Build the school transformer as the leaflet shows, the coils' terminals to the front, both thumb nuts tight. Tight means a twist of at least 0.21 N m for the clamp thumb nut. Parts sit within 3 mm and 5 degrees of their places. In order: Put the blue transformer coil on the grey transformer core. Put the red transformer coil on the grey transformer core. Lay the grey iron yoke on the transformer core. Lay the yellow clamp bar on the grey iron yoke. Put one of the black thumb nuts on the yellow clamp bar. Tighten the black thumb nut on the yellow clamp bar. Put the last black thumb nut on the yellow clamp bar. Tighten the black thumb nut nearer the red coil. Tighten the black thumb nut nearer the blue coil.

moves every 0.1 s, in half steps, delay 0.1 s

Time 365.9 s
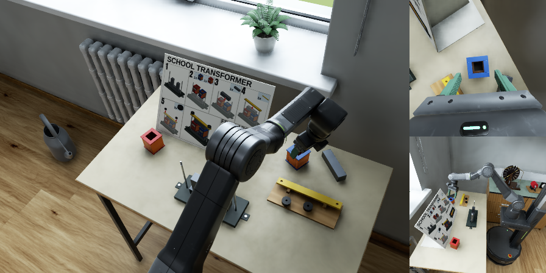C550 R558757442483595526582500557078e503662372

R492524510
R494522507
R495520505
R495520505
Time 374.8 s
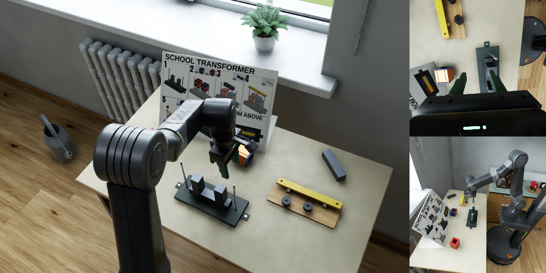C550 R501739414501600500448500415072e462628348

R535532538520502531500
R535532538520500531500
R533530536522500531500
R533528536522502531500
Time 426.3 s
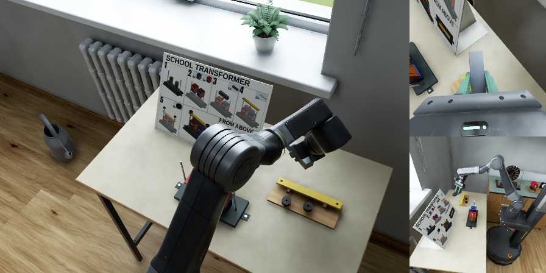C550 R546740428476587544587500549030e495643354

R406442473500480500500
R403442475500480500500
R403442475500480500500
R404446473500478502500
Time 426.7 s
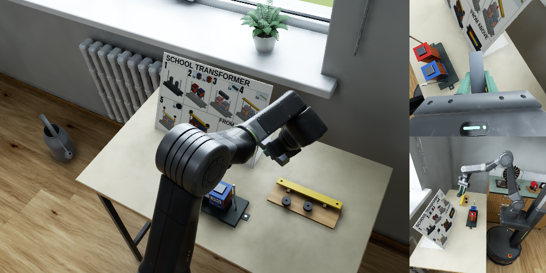C550 R525729423470587539579499562030e481632346

R402456472500478502500
R400470472500478500500
R398492471500478500500
R398514471500476502500
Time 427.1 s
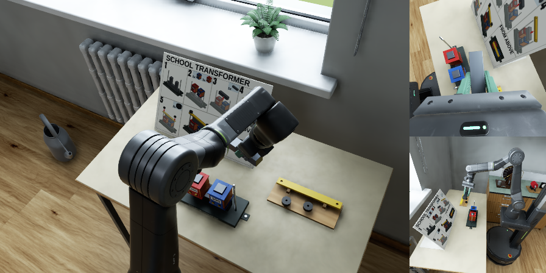C550 R503723417464587534567499574030e469626338

R404536473500478502500
R411548474500480500500
R429552478500482500500
R449548483500486502500
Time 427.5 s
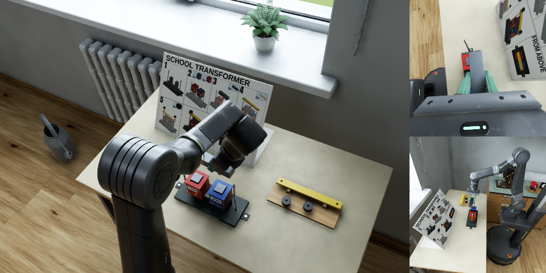C550 R484734412459587527555500583030e464625337

R472542488500492502500
R489532494502496500500
R497514497
R499500496500500500500
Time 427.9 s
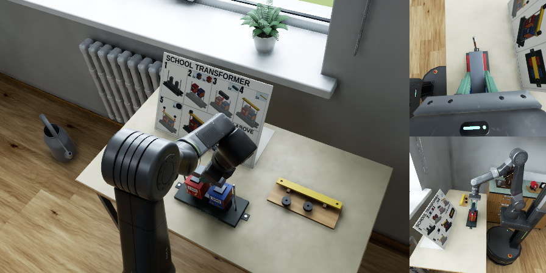C550 R480742411457587526552500586030e465626341

hold
R500494498
hold
hold
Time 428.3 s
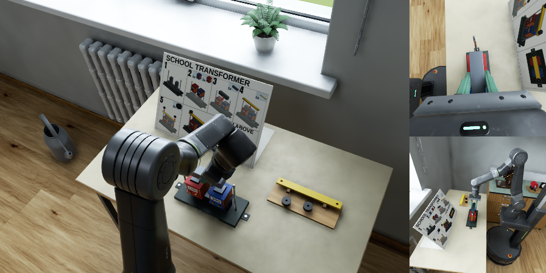C550 R480742411457587526552500586030e465626341

hold
R501494496
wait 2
R500496498
hold
R500502498
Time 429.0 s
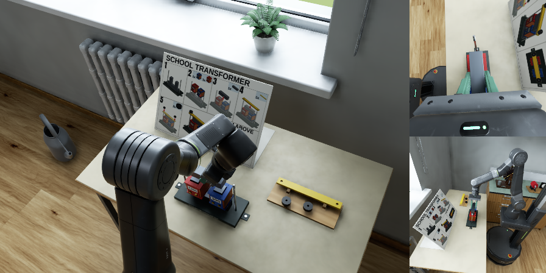C550 R480742411457587526552500586030e465626341

R500514498
R500518498
R500514498498500500500
R501510496
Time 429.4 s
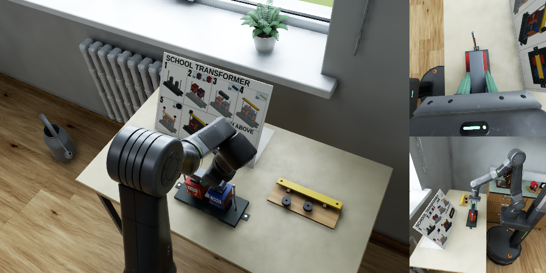C550 R480746411457587526552500586030e466627344

R498508498
R500502498
R500498498
hold
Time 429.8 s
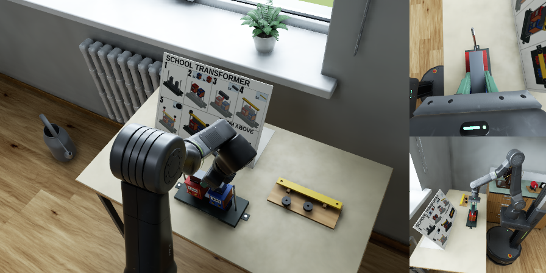C550 R480748411457587525552501586030e467628345

hold
R498502498500500500515
R498502498500500500512
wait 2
R503488497
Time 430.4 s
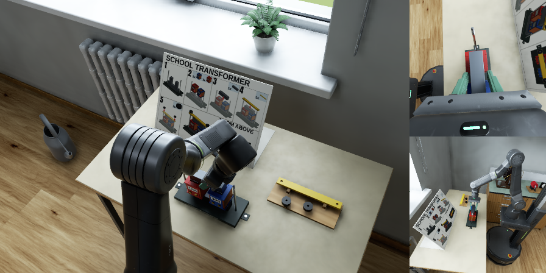C550 R480748411457587525552500586042e467628346

R510468494
R520454492500502500500
R532452493500506500500
R536462496498514498500
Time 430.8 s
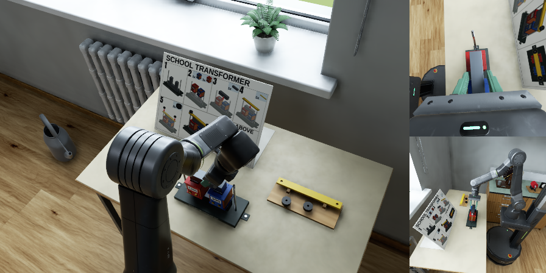C550 R483743410458587525552500585042e466627342

R533474499497526495500
R531486501497534495500
R532490503497536495500
R532492503495536495500
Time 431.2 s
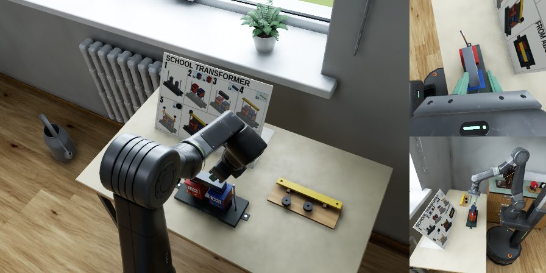C550 R491736410466589532569500572042e465624336

R533494501495536495500
R533498501497536497500
R533498501497536497500
R533500501495536497500
